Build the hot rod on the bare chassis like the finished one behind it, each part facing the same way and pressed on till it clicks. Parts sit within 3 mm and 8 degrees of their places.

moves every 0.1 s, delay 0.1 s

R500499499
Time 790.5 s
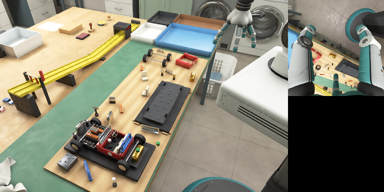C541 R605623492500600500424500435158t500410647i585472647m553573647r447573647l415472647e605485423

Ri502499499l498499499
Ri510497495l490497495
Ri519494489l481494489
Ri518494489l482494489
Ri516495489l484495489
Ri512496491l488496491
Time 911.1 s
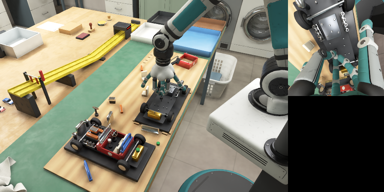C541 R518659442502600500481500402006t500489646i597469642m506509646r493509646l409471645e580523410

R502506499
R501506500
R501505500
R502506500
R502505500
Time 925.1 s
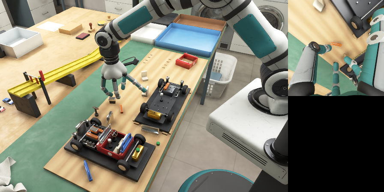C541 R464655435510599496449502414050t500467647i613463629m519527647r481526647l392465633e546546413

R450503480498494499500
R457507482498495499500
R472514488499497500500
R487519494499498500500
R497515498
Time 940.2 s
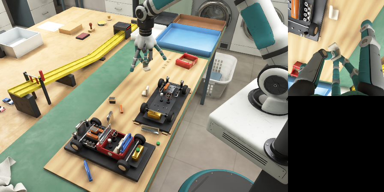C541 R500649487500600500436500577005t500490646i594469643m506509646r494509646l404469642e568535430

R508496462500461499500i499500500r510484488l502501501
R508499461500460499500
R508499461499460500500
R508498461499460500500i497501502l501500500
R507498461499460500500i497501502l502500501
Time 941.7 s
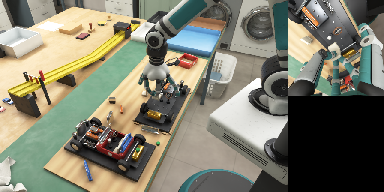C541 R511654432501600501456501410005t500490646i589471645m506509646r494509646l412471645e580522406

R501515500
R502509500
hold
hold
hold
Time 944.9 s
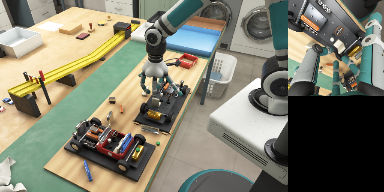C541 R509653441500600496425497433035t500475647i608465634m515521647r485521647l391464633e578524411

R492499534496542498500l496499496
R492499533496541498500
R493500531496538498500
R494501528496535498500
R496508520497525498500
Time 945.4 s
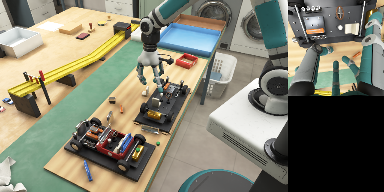C541 R503653458498599488400498503036t500474647i608465633m515521647r485521647l391465632e571530421

R498515511498515498500
R500514505500507499500
R501508502
R502503500
hold
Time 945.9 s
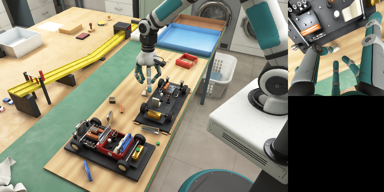C541 R502659463498599486403501524036t500474647i608465633m515521647r485521647l391465632e568533425

hold
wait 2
R500505500500504501500t500503500i504499496m498497500r502497500
R500512500500508501500t500505500m497496500r503496500
R500517500500507500500t500505500m497496500r503496500
R501518500500505500500t500505500m497495500r503496500
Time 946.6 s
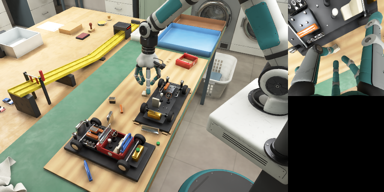C541 R501663463496599487405500530029t500478647i609465633m513519647r487518647l391465632e566535426

R501516499t500505500m497495500r503496500
R502513499t500505500m496495500r503496500
R502508499t500505500m496495500r503495500
R501504500t500505500m496495500r504495500
Rt500505500m496495500r504495500
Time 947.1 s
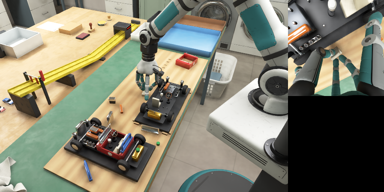C541 R501670463496599487406501533014t500485647i609465633m509512647r490513647l391465632e564537428

Rt500506499m496495499r504495499
Rt500501499m495494500r501499499
Rt500506496m496495496r504495496l497499497
Rt500514491i501500499m492489491r508489492l499500499
Rt500521486i498501501m489485486r512484488l502501502
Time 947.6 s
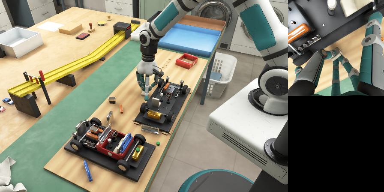C541 R501670463496599487406500533008t500487647i609465633m506508649r492510647l391465632e563537428

R502498500t500522486i496501503m488484487r512484488l505501504
R502493500t500521486i496501503m489484487l506502504
R501486500i497501502l505502504
R501476499l506502504
R502468497500502500500t500520487r511484488l507502504
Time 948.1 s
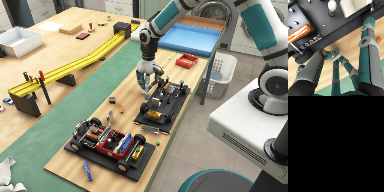C541 R501666463496599487406500533005t500489646i599468641m506508647r494509646l397467638e566535426

R505462493500508499500i502499499l504501503
R508459489501515499500l505501503
R511465483502525498500
R515475476502534498500l501500500
R516487471501539498500r510484488l500501500
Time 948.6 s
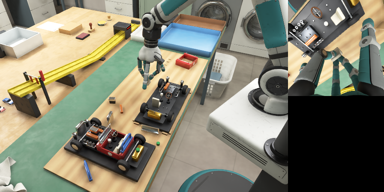C541 R505648457494599490420501559005t500489646i599467640m506508647r494509646l406469643e579525415

R517495470501540499500l501501500
R517499470501541500500
R518499471501542500500l503501501
R517499472501540501500l504501502
R516499472501539502500
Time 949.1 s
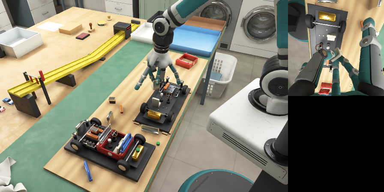C541 R513646442491600498475500597005t500489646i600467640m506508647r494508646l407470643e589520406

R515499473500538502500
R515499474499537503500
R513508480500529503500
R509521487500518501500
R505528494499508500500
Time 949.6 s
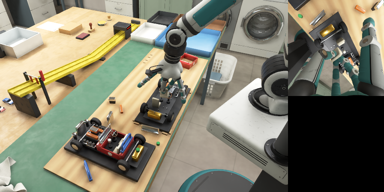C541 R520647429488599506541499591005t500489646i600467640m506508647r494508646l410471645e599517398

R502526498
R501519500
R501511501500500501500
R501505501
Rm490483487
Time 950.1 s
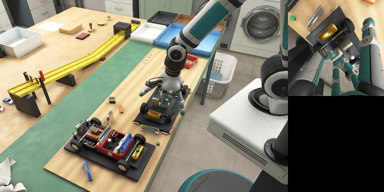C541 R521659427488599506547500588005t500489646i600467640m506508647r494508646l410471645e590519401

hold
hold
hold
R501501500
R501504501501500499500
R501506501
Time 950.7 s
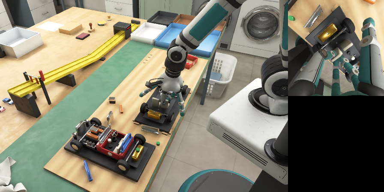C541 R521660428489599507547499588005t500489646i600467640m506508647r494508646l410471645e589519402

R501506500
R501505500r509483488
R501504500
R501504500
hold
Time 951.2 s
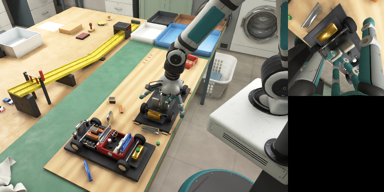C541 R521663428489599507547499588004t500489646i600467640m506508647r494508646l410471645e587520402

R501504501
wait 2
R501502500t500510494m495491494r505491494
R501500500t500499500m500499500r500499500
Rm500501500r499500500
Rr499500500
R501500500t500500499m500500499r500500499
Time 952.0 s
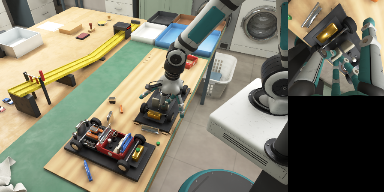C541 R521663428489599507547499588009t500487647i600467640m506509647r492510647l410471645e587520402

Rt500499499m501500499r499500499
Rt500496500m503503499r498503499
Rt500495500r497503499
R501498500t500498501r498502500
R501492500t500497500i505499496m503505500r497503500l491497495
R501485501t500494500i507498495m505507500r496506501l487496492
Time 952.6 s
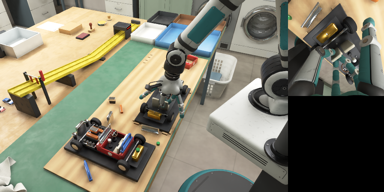C541 R521662428489599507547499588016t500483647i600467640m509512646r490513646l410471645e588520402

R502476504500501500500t500490500i508498494m506508501r495508501l482494488
R505472510499505500500t500489500i508497493m507509501r494510501
R512480527498513500500t500489500i506498494m507509500r493510500l490497492
R520492545497521500500t500489500m507510500r493510500l494498495
R524498555496525500500t500489500m507510500r493510500
